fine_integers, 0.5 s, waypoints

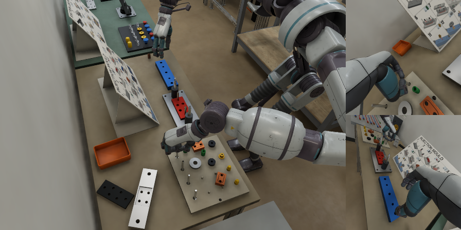R 612 -123 140, 1 -1 -100, 58 82 0, 71, tips 21 12 153, 34 103 155, 9 104 155. L 648 434 60, 0 0 -100, -100 9 0, 0, tips 24 -45 132, 28 -69 135, 8 -54 87. Base. Camera 756 941 885, -12 -64 -76, -98 18 0
61152,-12290,14011,9522,29830,-53,7086,2140,1228,15334,3390,10324,15469,920,10385,15493,64759,43358,5958,-21118,23210,-10,0,2448,-4524,13227,2773,-6894,13489,845,-5371,8680,0,0,0

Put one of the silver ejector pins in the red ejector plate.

61172,-12309,14040,9522,29829,-53,7128,2152,1204,15333,3388,10345,15470,918,10407,15497,64777,43389,8880,-21119,23212,-9,0,2522,-5043,13053,2791,-6391,13290,907,-5347,8051,3,7,3
